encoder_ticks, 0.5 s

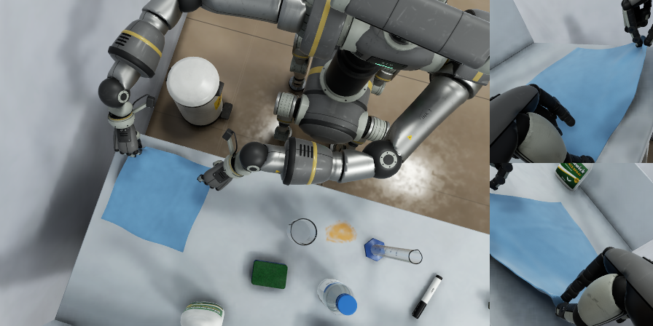R joints -41 90 59 78 114 -53 -38, 584 -572 57, 4 1 -100, 95 32 4, 0, tips 13 31 104, 14 43 105, 5 38 55, -9 35 49, -18 35 45. L joints 103 -21 -86 60 59 -52 63, 586 -366 47, -18 -33 -93, -86 52 -2, 25, tips 13 -13 105, 13 -65 105, 5 -37 62, -9 -33 55, -18 -33 50. Torso joints 177. Camera 706 -226 1059, -17 -5 -99, -28 96 0
1587,3075,2719,2940,3347,1445,1612,0,13,31,104,14,43,105,5,38,55,-9,35,49,-18,35,45,3215,1813,1067,2732,2714,1451,2765,25,13,-13,105,13,-65,105,5,-37,62,-9,-33,55,-18,-33,50,177

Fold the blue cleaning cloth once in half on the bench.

1586,3076,2719,2940,3348,1445,1611,0,13,37,102,15,37,103,5,38,55,-9,35,49,-18,35,44,3209,1809,1052,2736,2673,1437,2827,25,12,-13,105,13,-65,106,5,-37,62,-9,-33,55,-18,-33,50,177
